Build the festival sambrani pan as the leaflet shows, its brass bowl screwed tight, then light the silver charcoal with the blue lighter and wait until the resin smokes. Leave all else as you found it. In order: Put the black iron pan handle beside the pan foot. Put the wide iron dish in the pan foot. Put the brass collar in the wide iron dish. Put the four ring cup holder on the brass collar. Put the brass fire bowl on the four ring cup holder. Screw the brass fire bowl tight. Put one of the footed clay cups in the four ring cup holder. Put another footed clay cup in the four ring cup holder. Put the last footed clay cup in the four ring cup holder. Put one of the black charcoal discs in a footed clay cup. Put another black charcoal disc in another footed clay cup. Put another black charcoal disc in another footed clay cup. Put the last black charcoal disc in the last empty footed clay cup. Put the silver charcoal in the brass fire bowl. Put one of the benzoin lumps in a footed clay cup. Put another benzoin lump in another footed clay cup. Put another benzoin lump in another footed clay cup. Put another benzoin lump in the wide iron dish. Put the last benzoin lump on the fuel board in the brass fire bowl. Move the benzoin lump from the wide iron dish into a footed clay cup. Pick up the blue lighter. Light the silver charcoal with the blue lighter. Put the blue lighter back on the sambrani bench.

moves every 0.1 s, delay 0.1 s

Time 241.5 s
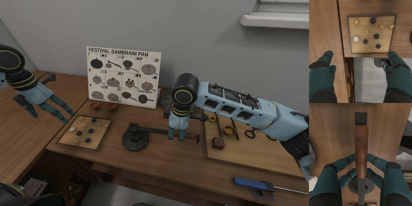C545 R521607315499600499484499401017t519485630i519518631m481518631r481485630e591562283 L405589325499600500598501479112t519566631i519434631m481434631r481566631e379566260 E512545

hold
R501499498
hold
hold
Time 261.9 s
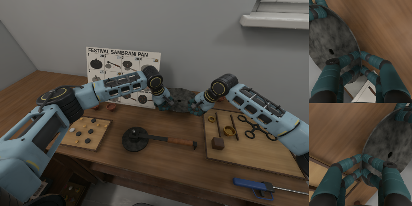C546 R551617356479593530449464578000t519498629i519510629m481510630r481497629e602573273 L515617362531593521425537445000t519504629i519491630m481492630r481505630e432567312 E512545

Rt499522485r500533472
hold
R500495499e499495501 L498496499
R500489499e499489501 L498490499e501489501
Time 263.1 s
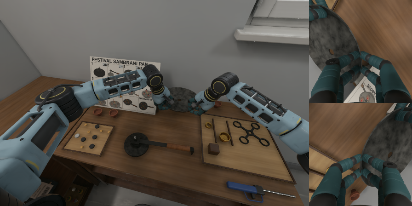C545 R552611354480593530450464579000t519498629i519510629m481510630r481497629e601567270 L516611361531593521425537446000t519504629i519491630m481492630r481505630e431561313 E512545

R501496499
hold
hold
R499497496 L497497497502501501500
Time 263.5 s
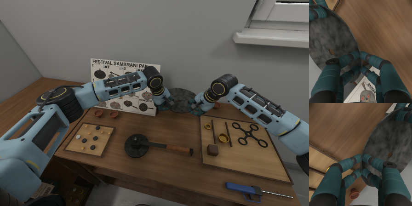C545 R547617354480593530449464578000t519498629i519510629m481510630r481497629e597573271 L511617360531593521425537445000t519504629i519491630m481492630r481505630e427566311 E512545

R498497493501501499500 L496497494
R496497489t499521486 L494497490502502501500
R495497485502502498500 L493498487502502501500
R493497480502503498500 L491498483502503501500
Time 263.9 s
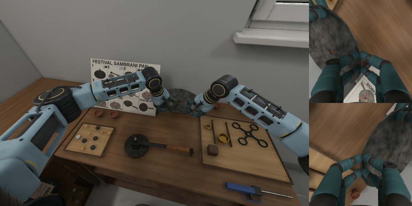C545 R546617352480593530450464579000t519498629i519510629m481510630r481497629e598573270 L510617358531593521424538446000t519504629i519491630m481492630r481505630e425566311 E512545

R490497476503503498500 L489498480502503500500
R488497470503504498500 L487498476503504500500
R486497466503504498500 L485498472503504500500
R485497463503505498500 L484498470504505501500
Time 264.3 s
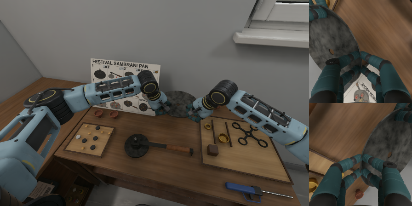C545 R542617343482592534453462579000t519498629i519510629m481510630r481497629e602574266 L506617351533592522423540450000t519504629i519491630m481492630r481505630e418567309 E512545

R484497462502505498500 L483498469503505501500t500480488m500536472r500464468
R484497462502505498500 L483498468503505500500
R483497462503505498500r500534471 L482497469503505500500
R481498463503505498500e502501497 L481498469504505500500e475495488
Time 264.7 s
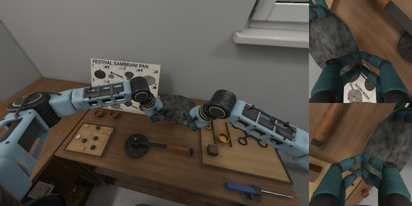C545 R537616333484592537457460581000t519498629i519510629m481510630r481497629e604575264 L502617342535591523421541455000t519504629i519491630m481492630r481505630e411567306 E512545

R479499463503505498500 L480498470504505501500
R476499465503505498500 L477499472503505501500
R474498467502505498500 L474498474503506501500
R471498469502506498500 L471498476502506501500
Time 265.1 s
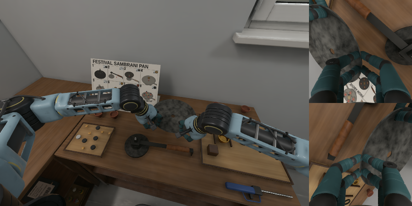C545 R530616322487591541461458582000t519498629i519510629m481510630r481497629e604577263 L496616333536590524419543461000t519504629i519491630m481492630r481505630e403566302 E512545

R468498472501506498500 L469498479502506501500
R466498474500506499500 L467499482501506501500
R465498476500506499500 L466499484501507501500
R463498478500506499500 L465499486501506501500r500463467
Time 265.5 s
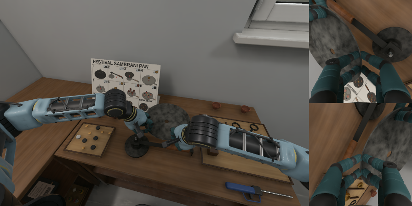C545 R520616313490590542466458584000t519498629i519510629m481510630r481497629e598580267 L486616327538590522416544467000t519504629i519491630m481493630r481505630e393565294 E512545

R463499480501506499500 L464499487501506501500
R462499481501506499500 L464499488501506501500
R462499481500506499500 L464499489501506501500
R462499481500506499500t499521487r500534470e456504519 L464499489501506501500
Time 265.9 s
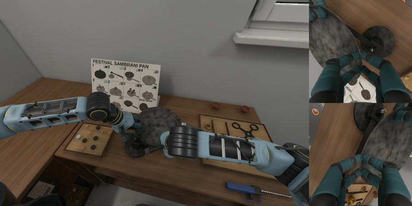C545 R506617306493590542473458586000t519498629i519510629m481510630r481497629e584584276 L473617322540590519414544473000t519504629i519491630m481493630r481506630e382561281 E512545

R462499481500506499500e456496520 L465499489501506501500
R462498481501506499500e457486521 L465499489501506501500
R462498481501506499500e457478521 L465498489501506501500
R463498481500506499500e457476519 L466498489501506501500
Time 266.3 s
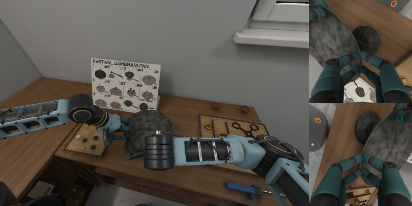C545 R493616300496590543479458588000t519498629i519510629m481509630r481497629e570581282 L462617319541590516413544478000t519504629i519491630m481493630r481506630e376556269 E512545

R465498482500505499500e457476515 L467498490501506501500t499481489i501536473r501462466
R469498484500504499500e461478512 L470498491501505501500
R474499487500504499500e465479508 L475499492502504501500i501536473m501534473r501463467
R481502490e474486505 L481502494502503501500
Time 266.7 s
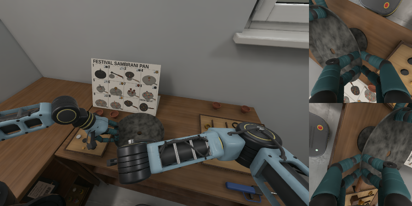C545 R484617296498590543483458589000t519498629i519510629m481509630r481497629e561576286 L453617316542590514412544483000t519504629i519491630m481493630r481506630e373554261 E512545

R488505493500502499500 L488505496
R494506495 L493506498
R498505497r500535469 L497505499501501501500
R500503498 Li501536473m501534473r501462466
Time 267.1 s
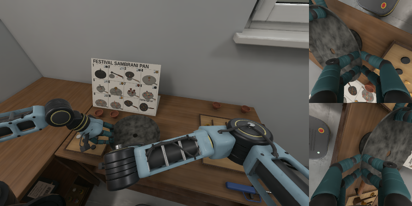C545 R479619294499590543485458589000t519498629i519510629m481509630r481497629e554573287 L449619315542590513411544485000t519504629i519491630m481493630r481506630e373552257 E512545

hold
hold
hold
R502500498501500498500 L500499499
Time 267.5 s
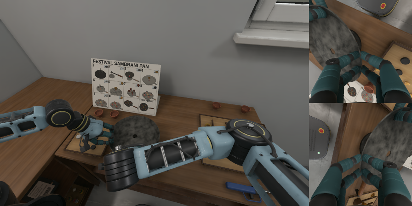C545 R479619294499590543485458589000t519498629i519510629m481509630r481497629e554573287 L449620315542590513411544485000t519504629i519491630m481493630r481506630e373552257 E512545

R502501498 L501501499503500500500
R502504498503500497500 L501503499504500500500
R503506498t500520488r500535468 L501504499505501499500
R503507498503500497500 L501505499505501499500
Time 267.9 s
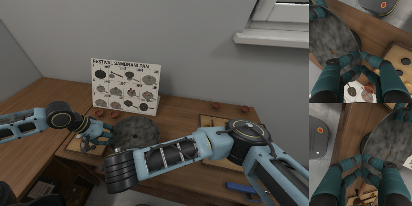C545 R479620294500590544484456589000t519498629i519510629m481509630r481497629e554573287 L449621315543589514412544485000t519504629i519491630m481493630r481506630e373552256 E512545

R503508498503500497500 L501507499505501499500
R502508498 L501507499
R502508498 L500507499
R502507499 L500506500
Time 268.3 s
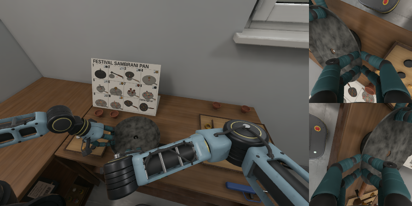C545 R480623294502588547484454587000t519498629i519510629m481509630r481497629e553574286 L450623315544588517412546487000t519504629i519491630m481493630r481506630e372552256 E512545

R502506499 L500505500
R502504499 L500503500
L500502499
hold
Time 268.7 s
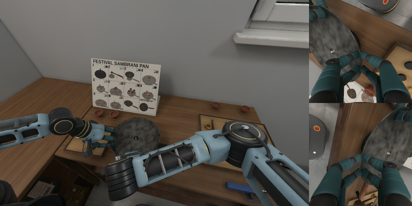C545 R480625294502588547484454587000t519498629i519510629m481509630r481497629e553575286 L450625315544588517412547487000t519504629i519491630m481493630r481506630e373552256 E512545

R501500498 Lt499482490i501536473m501534473r501462465
hold
L500498500
hold
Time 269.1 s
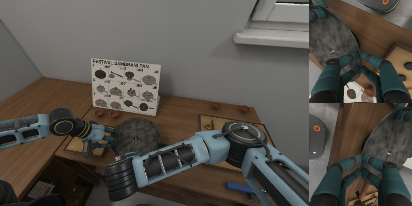C545 R480626294502588547484454587000t519498629i519510629m481509630r481497629e553575286 L449626315544588517412546487000t519504629i519491630m481493630r481506630e373552257 E512545

hold
hold
R502500499 L500499499
R502501499 L500500499
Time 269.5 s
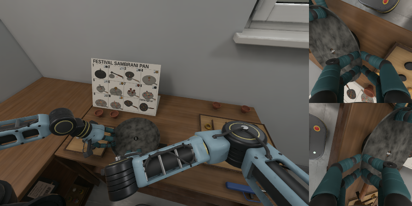C545 R479626294502588547484454587000t519498629i519510629m481509630r481497629e553575286 L449626315544588517412546487000t519504629i519491630m481493630r481506630e373552257 E512545

R502502499 L500502499
R501503499 L500503500
R501504499 L500503500
R501504499t499520488i501465475m501465474r501535467 L500503500
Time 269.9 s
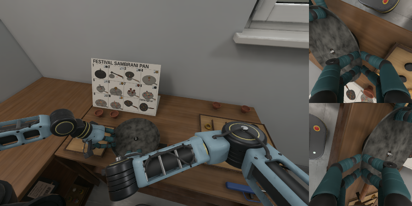C545 R479627294502588547484454587000t519498629i519510629m481509630r481497629e553576286 L449627315544588517412546487000t519504629i519491630m481493630r481506630e373552257 E512545

R502504499 L500503499
R502504498 L500503499
R502504499 L500504499i501536473m501534473r501462464
R502504499 L500504500
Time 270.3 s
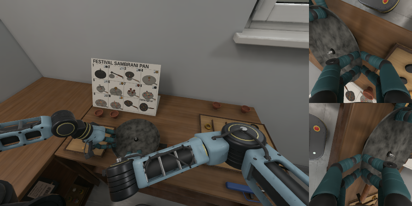C545 R480629294501588547484454587000t519498629i519510629m481509630r481497629e553576286 L449629315544588517412547487000t519504629i519491630m481493630r481506630e373553257 E512545

R502504499 L500504500
R502504499 L500503500
R502504499 L500503500
R502503498 L500502500
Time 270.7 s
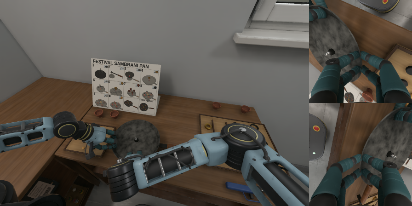C545 R480631294502588547484454587000t519498629i519510629m481509630r481497629e553577285 L449631315544588517412546487000t519504629i519491630m481493630r481506630e373553258 E512545

R501503498 L500502499
L500501499
R502501499
L500500499
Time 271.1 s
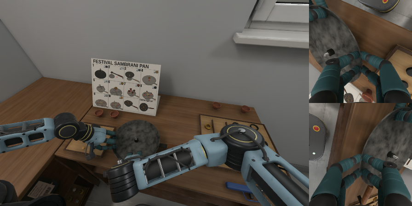C545 R479632294502588547484454587000t519497629i519510629m481509630r481497629e553577285 L449632315544588517412547487000t519504629i519491630m481493630r481506630e373553259 E512545

L500500500501500501500
Ri501465475m501465474r501536466
hold
hold
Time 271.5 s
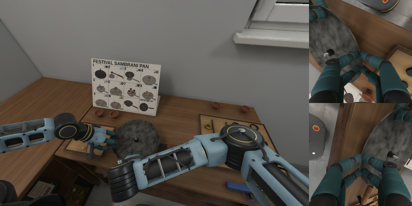C545 R480632295502588547483454587000t519497629i519510629m481509630r481497629e553578286 L449632315544588518412546487000t519504629i519491630m481493630r481506630e373554259 E512545

R501500499500500500500 L501499499500500500500t499483490i501536473m501534473r501462463
hold
hold
hold
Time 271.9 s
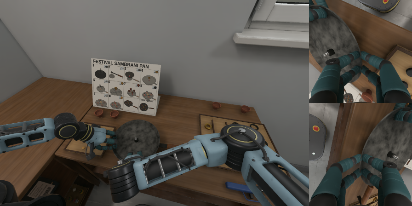C545 R480632295501588547484454587000t519497629i519510629m481509630r481497629e553578286 L449632315545588517413547487000t518504629i519492630m481493630r481506630e373553259 E512545

Rt499512494i501477487m501477487r501525482 Lt500489495i501524486m501523486r501473481
Rt500502499i500496498m500496498r500505497 Lt500498499i500504498m500504498r500495497
Rt500498500i500502500m500502500r500498500 Lt500502500i500498500m500498500r500502500
Rt500496500i500504500m500504500r500496500 Lt500503500i500496500m500496500r500503500
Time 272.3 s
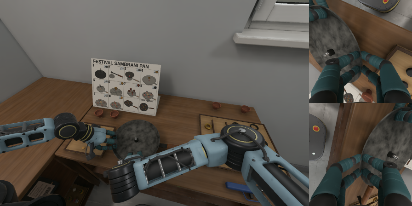C545 R480632295501588547484454587000t519496630i519512630m481511630r481495630e553578286 L449632315544588517413547487000t519506630i519490630m481492630r481508630e373553259 E512545

Rt500490500i500508500m500508500r500490500 Lt500509500i500492500m500492500r500508500
Rt500485501i500512501m500512501r500486501 Lt500513500i500488500m500488500r500513500
Rt500488501i500510501m500509501r500489501 Lt500510501i500491501m500491501r500510501
Ri500502501m500502501 Li500497501m500495501
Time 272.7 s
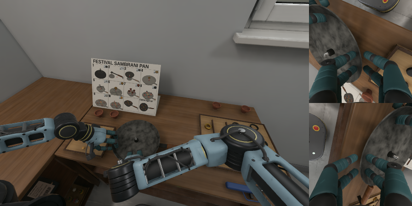C545 R480632295502588547483454587020t519484630i519521630m481520630r481485630e553578285 L449632315544588517412547487019t519516630i519481630m481483630r481516631e373553259 E512545

Ri500497500 Lt500502501m500499501
Ri500496500
R501498499i500498500r500499500 L500499499
R501497498 L498496499501500501500
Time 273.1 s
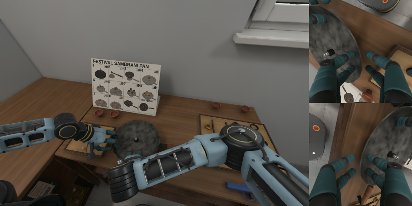C545 R480632295502588547483454587023t519480631i519520631m481520631r481481631e553578285 L449632315544588517412547487023t519519631i519480631m481480631r481520631e373553259 E512545

R501494496 L496492498
R501491494 L494486497
R501489492 L492482495
R501487492 L489480495
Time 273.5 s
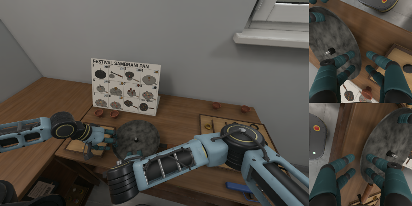C545 R480630293502588547483454587023t519480631i519520631m481520631r481481631e553577286 L448629315543588518412546488023t519519631i519480631m481481631r481520631e373552257 E512545

R500485491500500499500 L487481494
R500484491 L483484494
R500485492 L481488494
R500486492 L480491494
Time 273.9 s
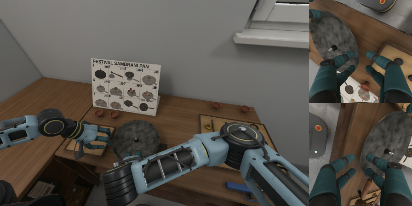C545 R480625291502588547483454587023t519480631i519520631m481520631r481481631e552576286 L442623313543588518412546488023t519519631i519480631m481481631r481520631e372548248 E512545

R500487492 L481493494
R500490494 L483495495
R500493496 L487496496
L492498498
